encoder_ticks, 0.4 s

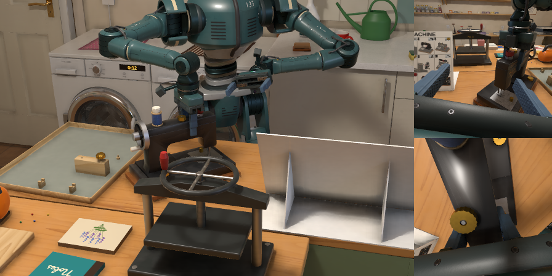R joints 90 53 -94 93 -90 86 -60, 494 -293 163, 0 -1 -100, -99 -16 0, 44. L joints 66 27 -101 128 -29 -63 -100, 412 -76 230, 76 -64 -6, -64 -74 -22, 110. Torso joints 478. Base. Camera 2088 -742 888, -87 27 -42, 31 95 -3
3074,2651,976,3101,1020,3030,1370,44,2796,2361,895,3499,1718,1331,914,110,478,0,0,2048

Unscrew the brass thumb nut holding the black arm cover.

3077,2608,982,3062,1028,3034,1426,34,2795,2365,894,3500,1716,1334,917,110,478,0,0,2048
